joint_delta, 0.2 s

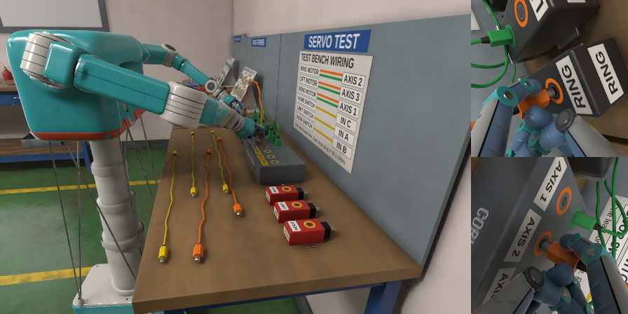R joints 71 24 -84 84 21 -43 106, 573 46 912, 67 46 -58, 72 -19 67, 0, tips 0 26 79, 23 0 128, 0 15 124, 14 0 93. L joints 45 83 -74 96 105 -7 21, 536 428 909, 70 -35 -62, -71 -38 -59, 0, tips 0 -26 79, 20 0 127, 0 -18 125, 15 0 92. Torso joints 489. Base. Camera 426 -950 1256, 5 92 -39, 100 -5 0

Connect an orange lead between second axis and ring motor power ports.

Rt500497505i486500496m500489496r504500491 L497499503499502500497500t500502506i489500496m500512495r503500492 B500500500
